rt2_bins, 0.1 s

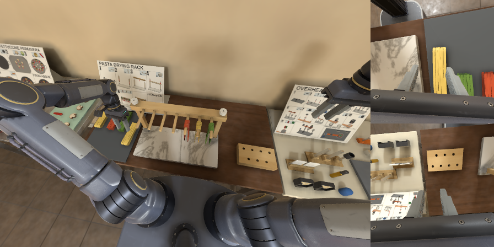R 386 -399 372, 0 0 -100, 0 100 0, 30. L 368 396 121, -31 -13 -94, 20 96 -20, 52. Base. Camera 42 11 731, 55 9 -83, 16 -99 0

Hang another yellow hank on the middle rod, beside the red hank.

0 128 128 128 128 128 128 186 136 129 121 139 129 134 133 128 128 128
